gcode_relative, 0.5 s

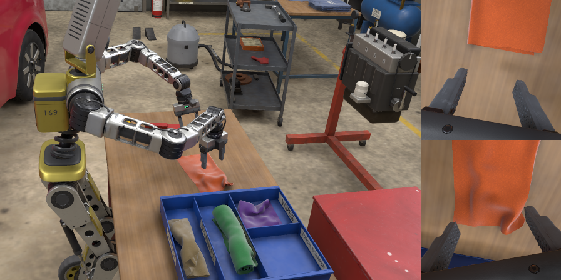R 528 -113 107, 4 3 -100, 86 50 5, 84. L 492 154 115, 20 -21 -96, -98 -3 -20, 60. Base. Camera 67 -1705 1130, 24 84 -49, 97 -23 7

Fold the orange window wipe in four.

T1 G91 G1 X-2.9 Y11.9 Z-5.1 A-0.6 B0.4 C19.4 S83.8
